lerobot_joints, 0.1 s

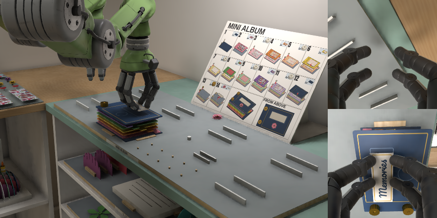R joints -38 -10 60 53 133 130 -7, 416 69 892, 0 0 -100, -100 2 0, 17, tips 19 -16 147, 18 18 147, -18 18 146, -18 -19 147. L joints 29 4 38 65 51 -136 -103, 475 420 887, 0 0 -100, 57 82 0, 31, tips 18 23 147, 18 -23 146, -18 -23 146, -18 23 146. Torso joints 770. Base. Camera -225 -936 1277, 55 77 -32, 81 -58 1
{"right_j1.pos": -38.5, "right_j2.pos": -10.0, "right_j3.pos": 59.8, "right_j4.pos": 53.4, "right_j5.pos": 133.1, "right_j6.pos": 129.8, "right_j7.pos": -7.2, "right_grip.pos": 14, "right_thumb_x.pos": 18.5, "right_thumb_y.pos": -15.6, "right_thumb_z.pos": 146.7, "right_index_x.pos": 18.4, "right_index_y.pos": 17.7, "right_index_z.pos": 147.0, "right_middle_x.pos": -18.4, "right_middle_y.pos": 17.9, "right_middle_z.pos": 146.4, "right_ring_x.pos": -18.4, "right_ring_y.pos": -18.5, "right_ring_z.pos": 146.6, "left_j1.pos": 29.3, "left_j2.pos": 3.6, "left_j3.pos": 37.9, "left_j4.pos": 65.3, "left_j5.pos": 50.9, "left_j6.pos": -135.8, "left_j7.pos": -103.0, "left_grip.pos": 25, "left_thumb_x.pos": 18.3, "left_thumb_y.pos": 23.4, "left_thumb_z.pos": 146.6, "left_index_x.pos": 18.4, "left_index_y.pos": -23.5, "left_index_z.pos": 146.3, "left_middle_x.pos": -18.4, "left_middle_y.pos": -23.4, "left_middle_z.pos": 146.3, "left_ring_x.pos": -18.4, "left_ring_y.pos": 23.2, "left_ring_z.pos": 146.2, "t1.pos": 769.7, "forward.pos": 0.0, "left.pos": 0.0, "turn_left.pos": 0.0}

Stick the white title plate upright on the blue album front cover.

{"right_j1.pos": -38.3, "right_j2.pos": -10.1, "right_j3.pos": 58.2, "right_j4.pos": 54.4, "right_j5.pos": 134.5, "right_j6.pos": 127.8, "right_j7.pos": -5.5, "right_grip.pos": 2, "right_thumb_x.pos": 18.5, "right_thumb_y.pos": -11.4, "right_thumb_z.pos": 145.4, "right_index_x.pos": 18.4, "right_index_y.pos": 10.9, "right_index_z.pos": 145.0, "right_middle_x.pos": -18.4, "right_middle_y.pos": 12.0, "right_middle_z.pos": 144.6, "right_ring_x.pos": -18.4, "right_ring_y.pos": -12.1, "right_ring_z.pos": 144.8, "left_j1.pos": 29.3, "left_j2.pos": 3.5, "left_j3.pos": 38.0, "left_j4.pos": 65.3, "left_j5.pos": 50.9, "left_j6.pos": -135.9, "left_j7.pos": -103.0, "left_grip.pos": 25, "left_thumb_x.pos": 18.2, "left_thumb_y.pos": 23.4, "left_thumb_z.pos": 146.6, "left_index_x.pos": 18.4, "left_index_y.pos": -24.1, "left_index_z.pos": 145.7, "left_middle_x.pos": -18.4, "left_middle_y.pos": -23.5, "left_middle_z.pos": 146.2, "left_ring_x.pos": -18.4, "left_ring_y.pos": 23.3, "left_ring_z.pos": 146.2, "t1.pos": 769.8, "forward.pos": 0.1, "left.pos": 0.1, "turn_left.pos": 0.0}
